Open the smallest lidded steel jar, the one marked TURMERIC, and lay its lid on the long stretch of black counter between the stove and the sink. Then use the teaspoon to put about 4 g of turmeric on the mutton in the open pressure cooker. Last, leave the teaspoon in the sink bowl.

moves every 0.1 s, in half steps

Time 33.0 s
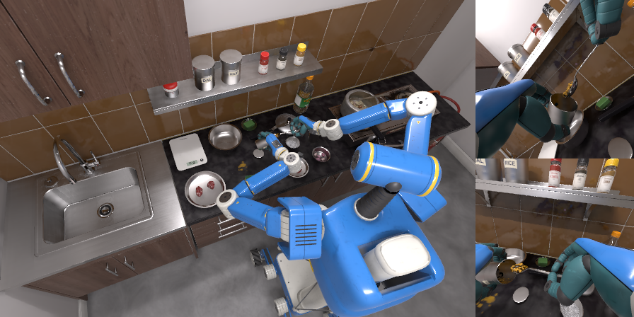C557 R573762465440580499481487597000t518535607i519553608m507544567e679686434 L541772454465580549543560433046t516482624i521421625m503422626e500771371

hold
Rt501504498i501496497m500500499
hold
Rt500504498m500500498
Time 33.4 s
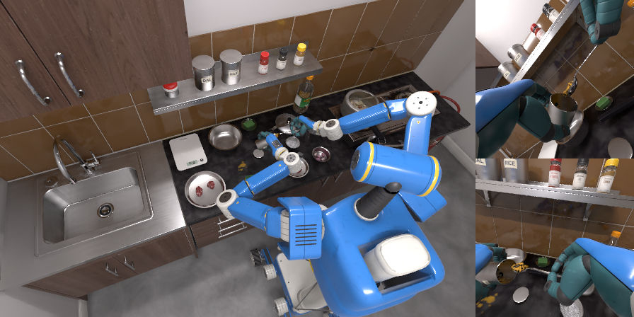C557 R573762465440580499481487597000t519535607i519553608m507544566e679686434 L541772454465580549543560433046t516482624i521421625m503422626e500771371

hold
hold
Rt500503499i500497499
Rm500500501
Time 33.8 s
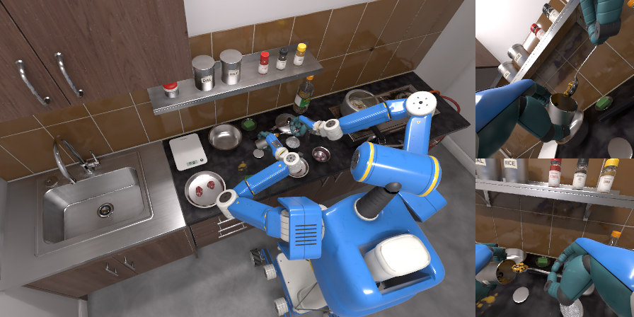C557 R573762465440580499481487597000t518535607i519553608m507544565e679686434 L541772454465580549543560433046t516482624i521421625m503422626e500771371

Rm500500502
Ri501497498
hold
hold
